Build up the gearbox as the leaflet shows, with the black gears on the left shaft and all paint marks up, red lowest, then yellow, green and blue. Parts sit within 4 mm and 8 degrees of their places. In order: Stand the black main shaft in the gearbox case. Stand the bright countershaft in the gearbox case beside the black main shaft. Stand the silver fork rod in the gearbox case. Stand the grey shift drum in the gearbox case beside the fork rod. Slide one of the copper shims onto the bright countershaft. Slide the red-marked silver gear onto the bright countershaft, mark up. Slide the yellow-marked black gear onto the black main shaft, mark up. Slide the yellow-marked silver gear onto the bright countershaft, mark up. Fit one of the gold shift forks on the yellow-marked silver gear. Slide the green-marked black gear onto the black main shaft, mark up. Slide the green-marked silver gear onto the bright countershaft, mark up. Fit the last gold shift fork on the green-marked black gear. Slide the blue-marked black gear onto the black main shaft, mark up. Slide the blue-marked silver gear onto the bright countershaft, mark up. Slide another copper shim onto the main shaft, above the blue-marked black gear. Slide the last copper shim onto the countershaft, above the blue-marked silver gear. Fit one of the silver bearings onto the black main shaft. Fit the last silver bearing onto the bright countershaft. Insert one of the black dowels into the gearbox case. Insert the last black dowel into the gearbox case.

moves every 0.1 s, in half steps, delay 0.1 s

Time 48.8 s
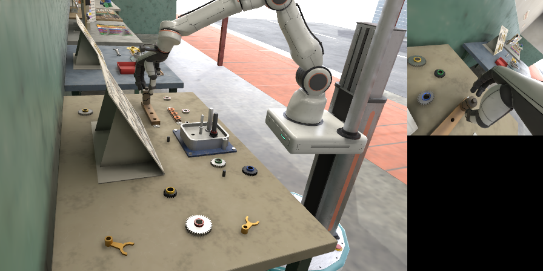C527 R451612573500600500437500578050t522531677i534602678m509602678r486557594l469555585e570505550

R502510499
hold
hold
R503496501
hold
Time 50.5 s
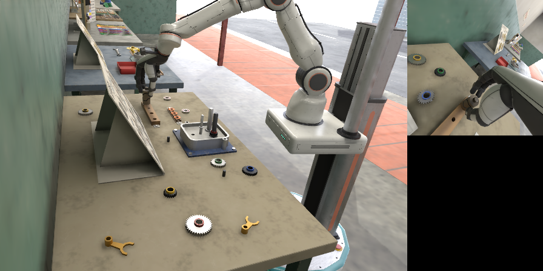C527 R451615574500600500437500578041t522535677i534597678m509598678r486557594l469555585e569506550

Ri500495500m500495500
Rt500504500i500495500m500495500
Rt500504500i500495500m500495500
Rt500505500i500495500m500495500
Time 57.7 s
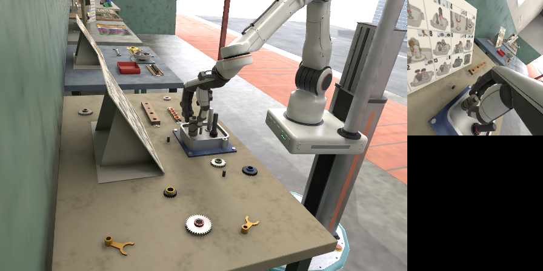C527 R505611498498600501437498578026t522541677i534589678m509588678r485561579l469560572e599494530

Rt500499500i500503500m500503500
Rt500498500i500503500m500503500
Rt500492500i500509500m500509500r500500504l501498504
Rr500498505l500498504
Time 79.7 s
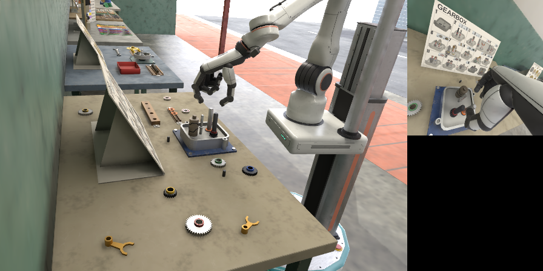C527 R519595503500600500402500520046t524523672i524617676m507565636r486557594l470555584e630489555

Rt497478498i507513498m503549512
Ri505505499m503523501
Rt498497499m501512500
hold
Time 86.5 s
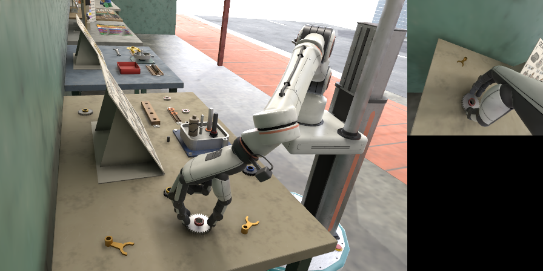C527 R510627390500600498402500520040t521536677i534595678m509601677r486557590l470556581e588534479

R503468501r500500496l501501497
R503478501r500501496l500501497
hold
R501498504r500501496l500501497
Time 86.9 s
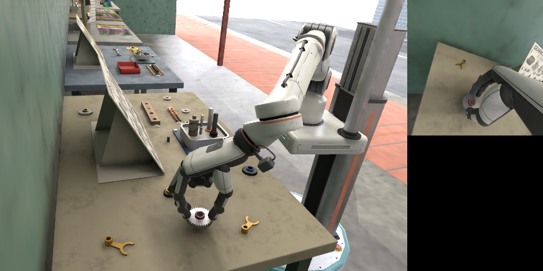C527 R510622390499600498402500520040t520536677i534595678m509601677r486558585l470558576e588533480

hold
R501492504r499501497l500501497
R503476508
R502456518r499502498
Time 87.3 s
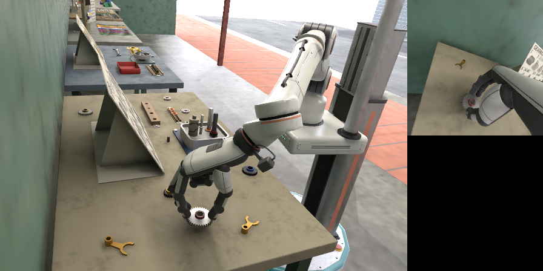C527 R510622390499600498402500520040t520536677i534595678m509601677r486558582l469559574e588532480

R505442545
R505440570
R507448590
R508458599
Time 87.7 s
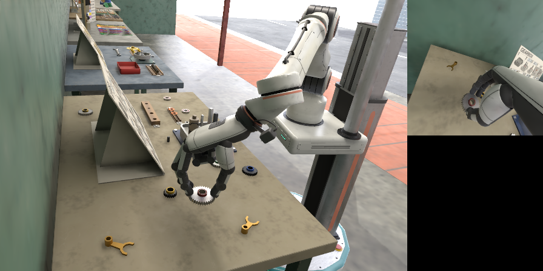C527 R510611401499600498402500520040t520536677i534595678m509601677r485560580l469559572e591521488

R509470602
R508474605
R508478605
R508476605
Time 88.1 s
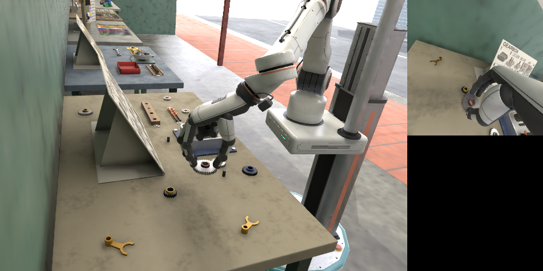C527 R512605424499600497402500519040t520536677i534595678m509601677r485560580l469559572e596505505

R508478605504500499500
R508478605
R508478605
R508476605502500499500
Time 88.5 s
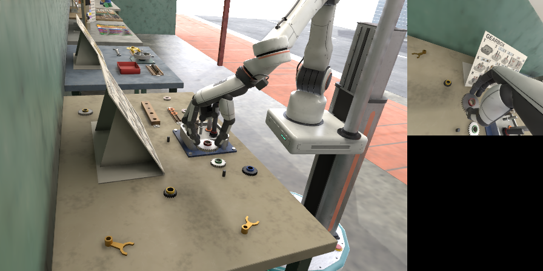C527 R514601443499600498402500519040t520536677i534595678m509601677r485560580l469559572e602495521

R507476608
R508478605
R508478605
R508478605502500499500
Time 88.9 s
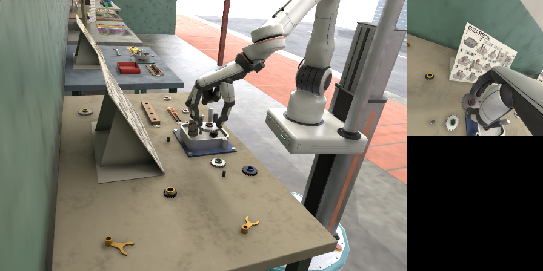C527 R516597466500600497402500519040t520536677i534595678m509601677r485560580l469559572e611490537

R508478605
R508478607
R508478605
R507482601
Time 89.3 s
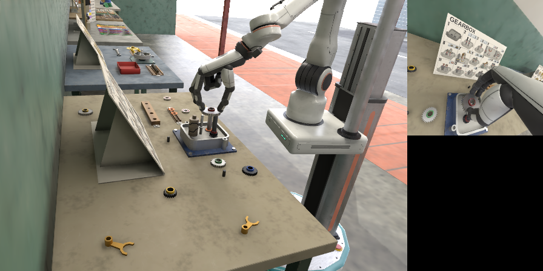C527 R518593491500600497402500518040t520536677i534595678m509601677r485560580l469559572e623489551

R505492589
R505506570
R503518541
R502522518
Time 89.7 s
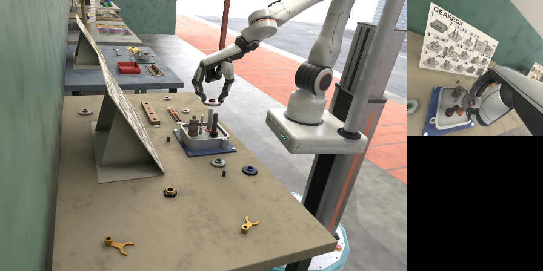C527 R519592507500600497402501518040t520536677i534595678m509601677r485560580l469559572e635490557

R499514504
hold
R500498500
hold
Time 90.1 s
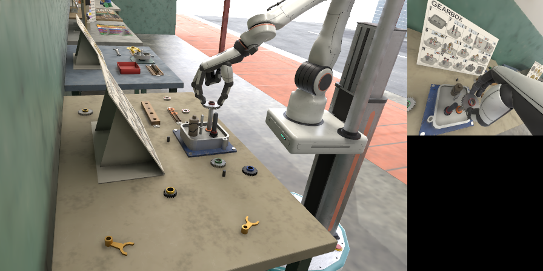C527 R519595509500600498402500519040t520536677i534595678m509601677r485560580l469559572e634490557

hold
hold
R500498500
R500500500
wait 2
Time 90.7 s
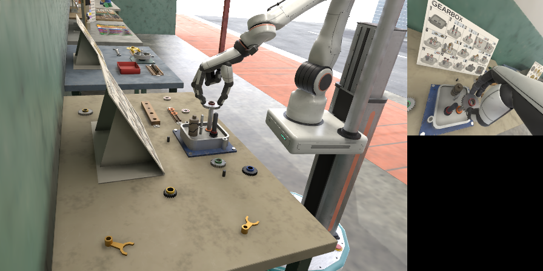C527 R519596509500600498402500519040t520536677i534595678m509601677r485560580l469559572e634490556

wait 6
R500506500
R502514499500498500500
R503518501
R501522502
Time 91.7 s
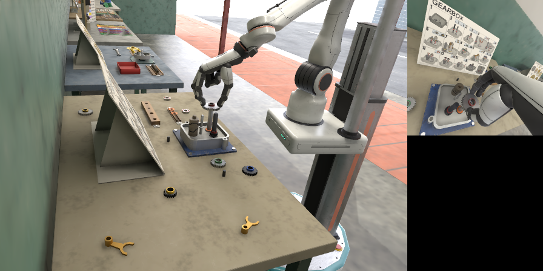C527 R519597509500600498402500519040t520536677i534595678m509601677r485560580l469559572e633490556

R501536502499500503500
R501550502
R501560502
R500560500
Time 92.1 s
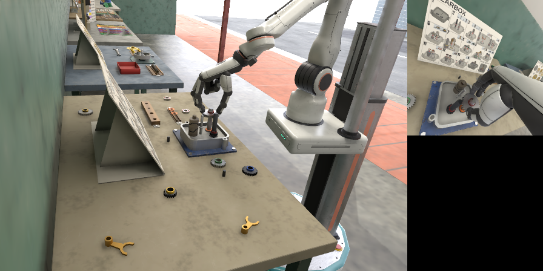C527 R519605509499600498402500518040t520536677i534595678m509601677r485560580l469559572e630489554

R501546502
R501530502
R501522502
R501518502500500500500
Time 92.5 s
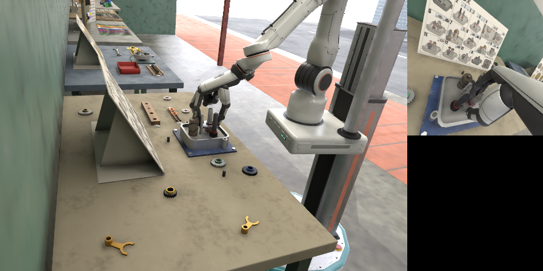C527 R519615509499600498402500518040t520536677i534595678m509601677r485560580l469559572e623489550

R501508502
hold
hold
R500500500t503517496i499490498r500501500l500500501
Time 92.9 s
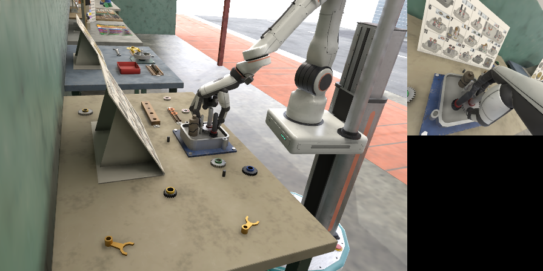C527 R519619509499600498402500518040t520536677i534595678m509600677r485560580l469559572e621489549

Rt502509498i499497499m500497499r500498503l502497503
Rt502499499i500505499m500501500r500498509l501499506
Rt502495500i500507499m500502500r500497512l501498507
R501500502t502494500i500508500m500502501r500499509l500499505
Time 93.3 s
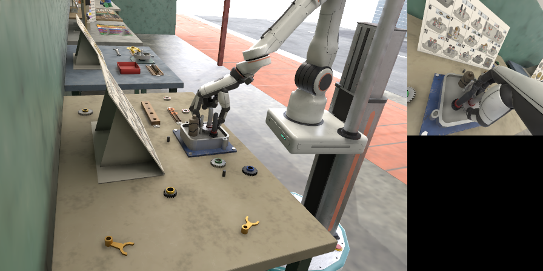C527 R519619509499600498402500518042t520535676i534597678m509601677r486558586l470557577e621489549

Rt501494501r500500506l500499502
R501492502i500501500r500500502l500500502
R500478500l500500502
R500454500500502500500t499500500i500499500l501500502
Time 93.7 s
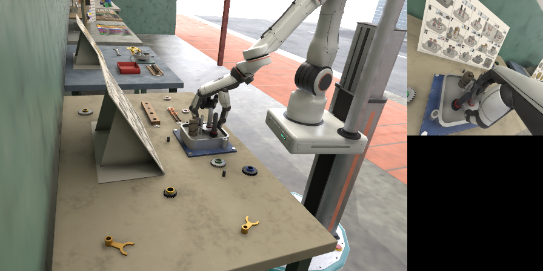C527 R519618509499600498402500518052t522529677i534603678m509603678r486557594l469556581e622489549

R499432498500504500500t500502500l501500502
R497416492502508499500
R496406482502514499500l500499502
R494416475501520497500
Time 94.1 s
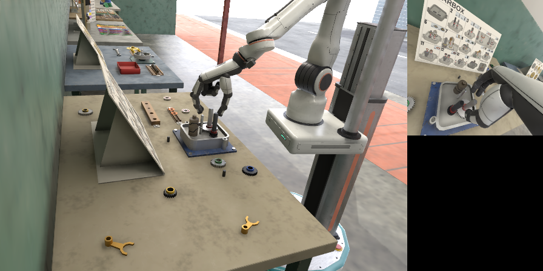C527 R518602508499600498403499523050t522531677i534602678m509603678r486557594l470556583e629489553

R492442471503522497500
R494480475503518497500
R495508485501512497500l501500500
R496518495
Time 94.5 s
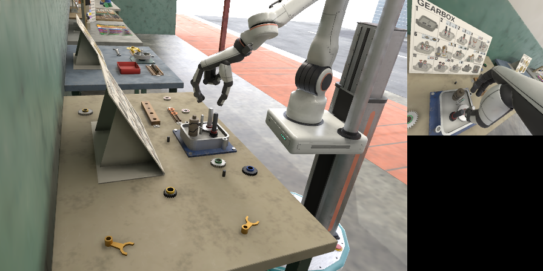C527 R517593502499600500407499537050t522531677i534602678m509603678r486557594l469555585e627489553

R497510499500502500500
R501502502
hold
hold
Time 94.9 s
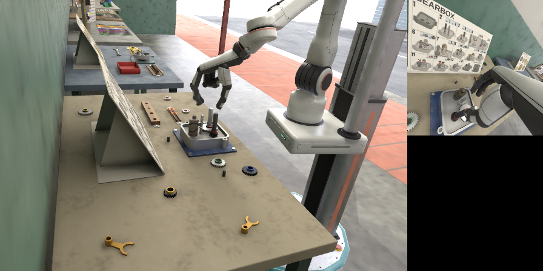C527 R517595502500600500408500538050t522531677i534602678m509603678r486557594l470555584e624489551

Rt500499500i500503501m500499499
Rt500489502i498514503m499486492
Rt500474502i495527503m498465467
Rt500461499i491536499m499464446
Rt500469498i492530496m500478446
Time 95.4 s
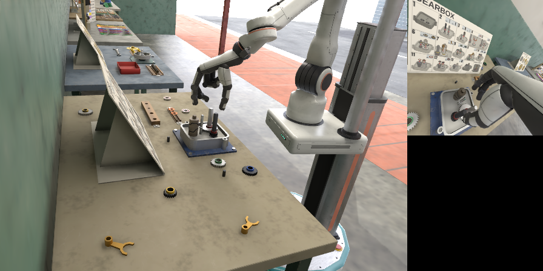C527 R517595502500600500408500538060t522520679i532617681m508585667r486557594l470555584e624489551

Rt500478496i496518496m500493464
Ri496508498m501497486
Rm501499492
Rm501500495
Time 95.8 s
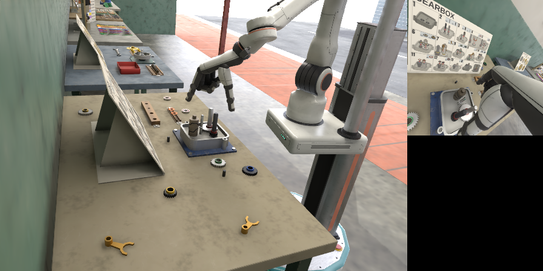C527 R517595502500600500408500538097t522486676i524647677m508562610r486557594l470555584e624489551

hold
hold
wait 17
R499488485500502500500t500511502i500495502
R497480465498504501500t500517502i500489502
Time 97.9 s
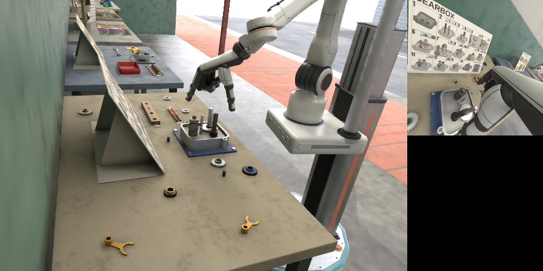C527 R517595502500600500408500538099t521484675i522648676m509562605r486557594l470555584e624489551

R494494437496506501500t500516501i500489501
R495514415496508501500t500511500i500490500
R493528403496510501500t500510500i500489500
R492532399496510501500t500513500i500488500
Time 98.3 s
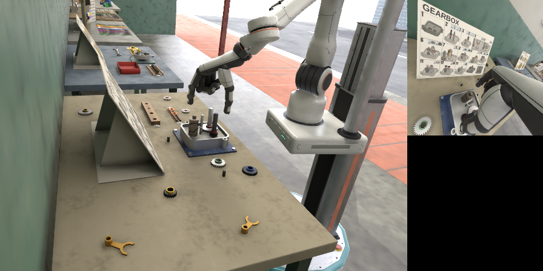C527 R516594489499600499410499543075t522503677i522635678m509562605r486557594l470555584e617489545

R492532401494510502500t500513500i500488500
R492532401494508502500t500510500i500489500
R492532401494508502500t500508496i500488497
R492532401495510504500t500508490i500488491
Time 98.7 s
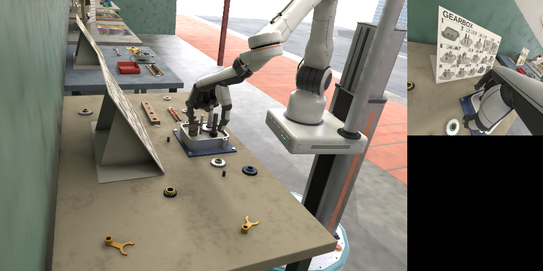C527 R513601467497600497413499550053t522517677i522620678m509562605r486557594l470555584e605492529

R491532404493510504500t500509484i500488483
R490532402492510503500t500506487i501489482
R488532403494510502500t501503492i502492488
R483534405495510504500t502507493i501497495
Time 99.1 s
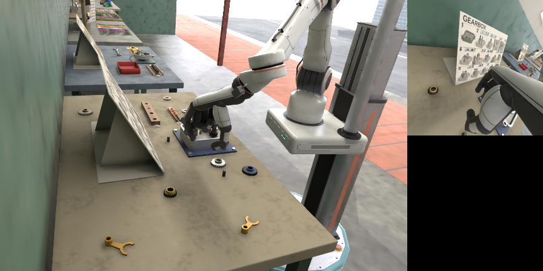C527 R511609445495600494418499557032t522528662i522603661m509562605r486557594l470555584e597501512

R473538408493510504500t502508494i499504508
R462538418493512504500t501510494i499501507m500500498r500501498l500500498
R445540438493512504500t500500499i501497498m501500500r500501500l501500500
R430540462493510504500t500499500i501498492m500500501l500500501
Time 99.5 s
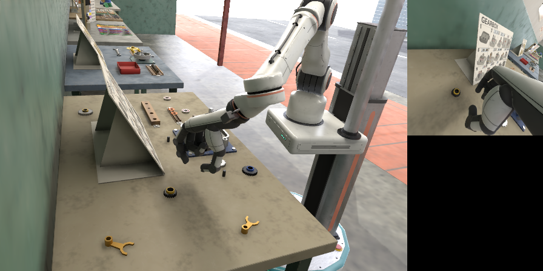C527 R505617425491599492423498564024t524537654i522603664m509562605r486557593l470555584e589516494

R432542487495508504500t500497501i501500494m500500501r500500501l500500501
R446542503495506504500t500501500i500500498
R472536510t500499500i500498500
R490526508
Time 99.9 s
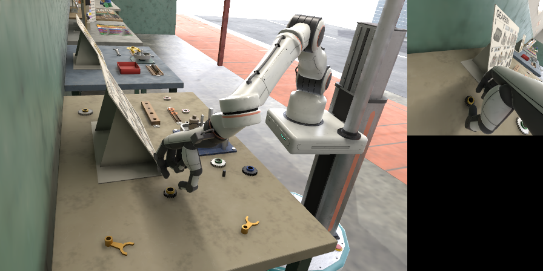C527 R492627420489599491428498569024t524536655i524600656m509562605r486557594l469555585e581529487

R499514504t500499500
hold
hold
hold
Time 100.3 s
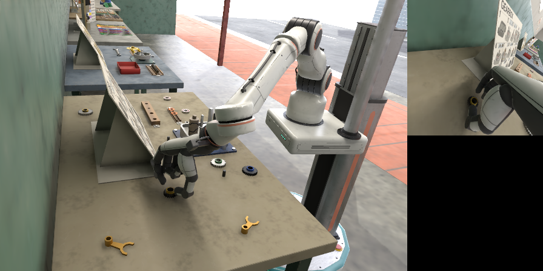C527 R490631420488599490428499569023t524535654i524598656m509562605r486557594l469555585e580531486

hold
hold
R503496503
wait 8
R501512504
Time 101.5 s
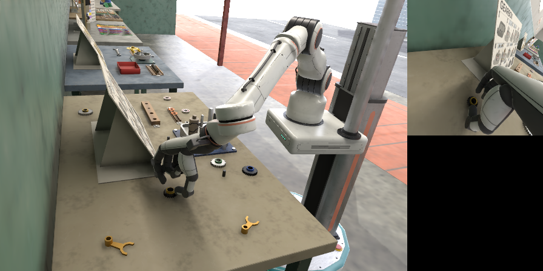C527 R490631420488599490428499569023t524535654i524598656m509562605r486557594l469555585e580530487

R501524504501500502500
R501526502
R502514499
R501506502
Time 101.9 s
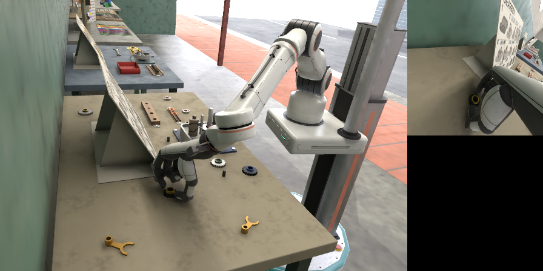C527 R490635420488599490428498569023t524535654i524598656m509562605r486557594l469555585e579532486

hold
R501500504
hold
Rt500503500i500498500
Rt500505500i500495500
hold
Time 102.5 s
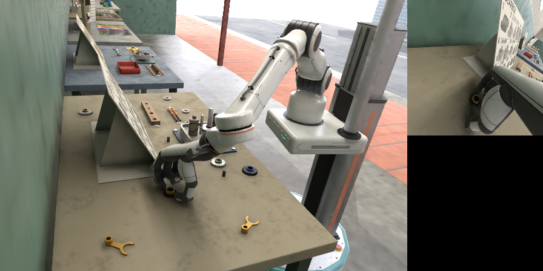C527 R490636420488599490428498569023t524535654i524597656m509562605r486557594l469555585e579532486

Ri500495500
Rt499500500i501498499
Rt500507498i501492497m500500497r500500497l501501497
Rt501513495i502486493m500499495r500500496l501501496
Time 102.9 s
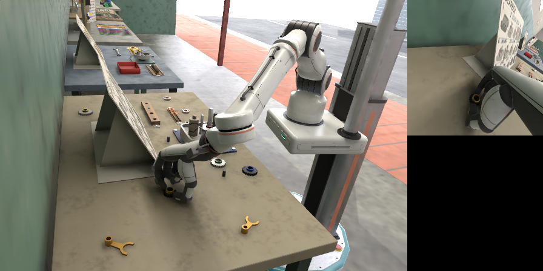C527 R490636420488599490428498569018t524539654i524594657m509562605r486557594l469555585e579532486

Rt502516494i503484493r500500496
Rt502517494i503484493m500500495r500500496l501501496
Ri503485494m500500495r500500496
Rr500501496l501501497
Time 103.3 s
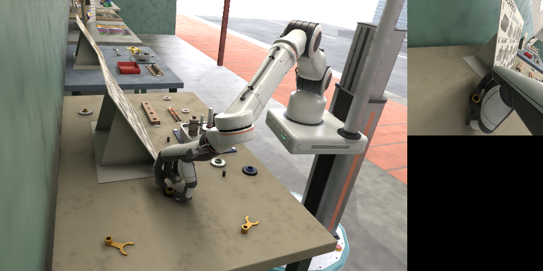C527 R490636420488599490428498569015t524540654i525591655m509561600r486557589l470557580e579532486

Rt502517494m500500496r500501496l500501497
Rm500500496r500501496l500501497
hold
Rm500501496r499501496l500501497
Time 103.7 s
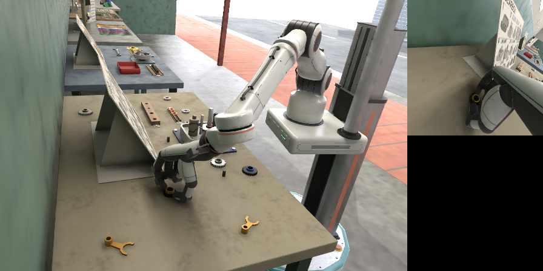C527 R490635420488599490428498569015t524540654i525592655m509561594r486558584l470558576e579532486

R501498502
hold
R501496502t502517493i502485494m500502498r500502498
Rt502516494i501486495l500500499
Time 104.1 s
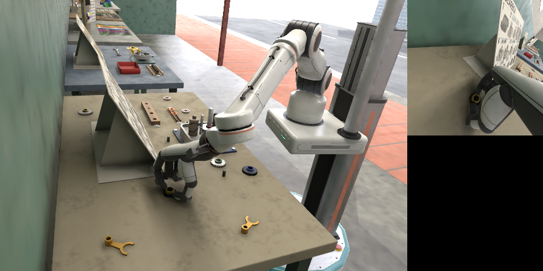C527 R490635420488599490428498569016t524540654i525591655m509562590r486559580l469559573e579532486

R503492501t502515494i501487496
R503488501t502510496i501492497m500501499r499502499l500501499
R501480502t502507497i501494498
R501476502
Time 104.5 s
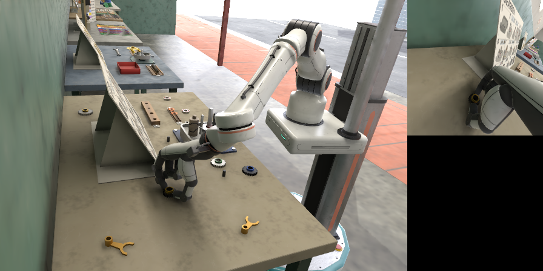C527 R490634420487599490428498569016t524540654i524592656m509564589r486561579l469559572e579532486

R501474502
R503476501
R501484502
hold
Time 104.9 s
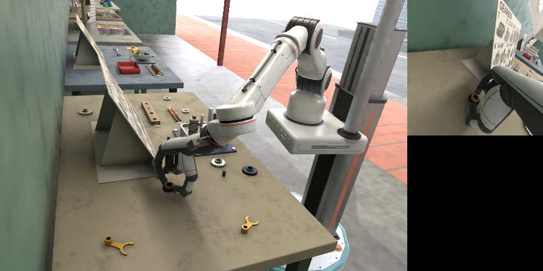C527 R490630420487599490428498569016t525540654i524592656m509565588r485562579l468560572e580530487

hold
hold
R506478513500504500500
R513460525500510500500
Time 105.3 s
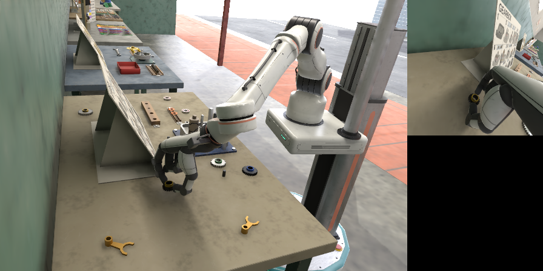C527 R490629420487599490428498569016t525540654i524592656m509565588r485562579l468560572e580530487

R522448547500520500500t500508497i501493497m500499501l501499501
R531454568500528500500t500510496i501491496
R535458579501534502500t500508497i501493497
R537462585503536501500t501509496i502491496
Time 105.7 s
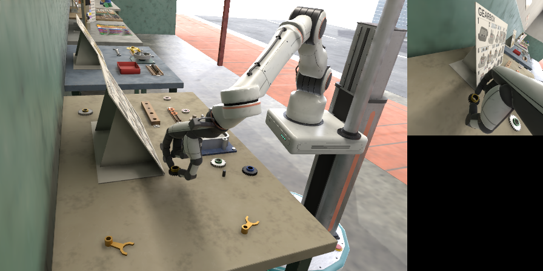C527 R494620429486599491438498578016t525540654i524592656m509564589r485562579l469560572e583522492

R537462587502538499500t501511496i502489496
R537462585502538499500t501513495i502488495
R539462584504538499500t501515494i502486493
R538464582504538499500t502516493i503484492
